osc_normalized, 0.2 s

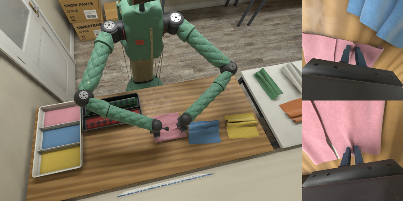R 790 -51 15, 0 0 -100, 100 0 0, 13. L 789 160 15, 0 0 -100, 100 0 0, 18. Base. Camera 1080 -156 1272, -42 9 -90, 21 98 1

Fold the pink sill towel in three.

[-0.003, 0.003, 0.006, 0.000, 0.000, 0.000, 0.84, -0.001, 0.000, 0.006, -0.004, -0.001, -0.001, 0.77, 0.000, 0.000, 0.000]
